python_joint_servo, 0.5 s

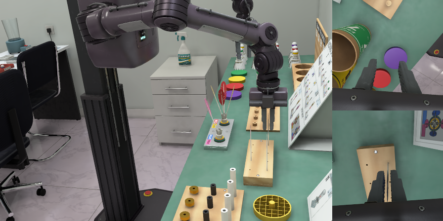R joints 100 13 -126 64 -64 22 45, 598 -135 101, 0 -2 -100, 99 14 0, 9. L joints 127 63 -126 116 -81 13 84, 425 308 206, 0 0 -100, -81 -59 0, 36. Torso joints 728. Camera 771 -1191 618, -41 83 -38, 91 40 -11
right.servo_j([1.751, 0.231, -2.193, 1.123, -1.121, 0.384, 0.790])
right.gripper.move(0.009)
left.servo_j([2.211, 1.106, -2.199, 2.016, -1.410, 0.222, 1.468])
left.gripper.move(0.036)
torso.move(0.728)

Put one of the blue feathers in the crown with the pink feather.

right.servo_j([1.768, 0.234, -2.186, 1.130, -1.137, 0.391, 0.788])
right.gripper.move(0.000)
left.servo_j([2.212, 1.107, -2.199, 2.017, -1.410, 0.221, 1.468])
